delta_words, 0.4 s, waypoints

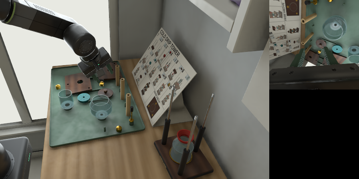R -105 517 731, 23 88 42, -79 42 -45, 52. Base. Camera 734, 2 62 78, 100 -3 0

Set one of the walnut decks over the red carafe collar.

R left 53 down 16 away 93 tipnear 13 ccw 27 tipright 8 open 33 B500500500
